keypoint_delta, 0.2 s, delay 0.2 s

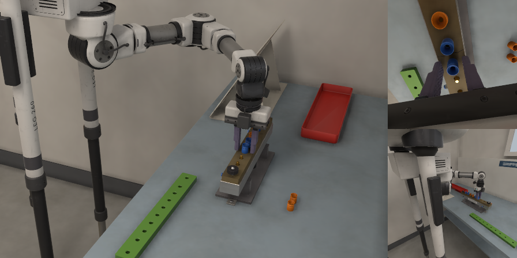R 157 678 1166, 1 100 0, 93 -1 -36, 33. Base. Camera 797, 1 47 88, 100 -3 0

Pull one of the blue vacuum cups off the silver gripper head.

R500500500531499488469500511 B500500500
